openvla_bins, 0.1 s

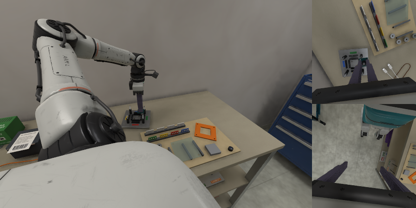R 319 203 32, 0 84 55, -34 -51 79, 128. L -84 25 723, 0 84 54, 6 54 -84, 17. Base. Head 70 33. Camera 1393, 0 -84 -54

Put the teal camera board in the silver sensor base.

128 128 128 128 128 128 255 119 121 140 128 132 130 0 128 128 128 128 128
